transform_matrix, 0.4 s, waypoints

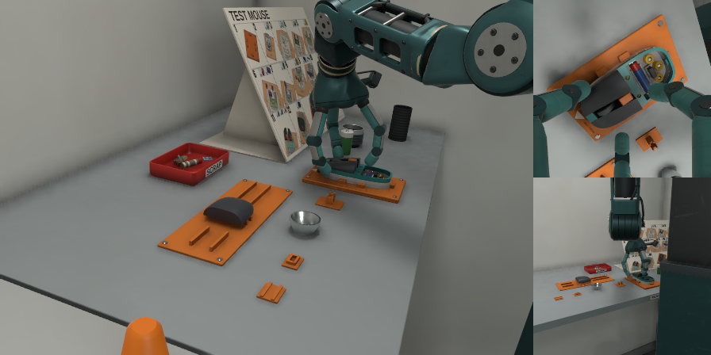R 199 -307 44, -23 11 -97, -4 99 13, 73, tips 0 -47 153, 35 20 152, -40 23 153. Base. Camera 408 441 307, -9 -92 -38, -99 7 8
matrix: -0.973 -0.044 -0.226 0.199 -0.072 0.991 0.114 -0.307 0.219 0.127 -0.967 0.044; gripper: 0.073; thumb: 0.000 -0.047 0.153; index: 0.035 0.020 0.152; middle: -0.040 0.023 0.153
base: 0.000 0.000 0.000

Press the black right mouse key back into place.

matrix: -0.970 -0.044 -0.238 0.199 -0.073 0.991 0.114 -0.307 0.231 0.128 -0.965 0.044; gripper: 0.071; thumb: 0.000 -0.045 0.152; middle: -0.041 0.024 0.152
base: 0.000 0.000 0.001
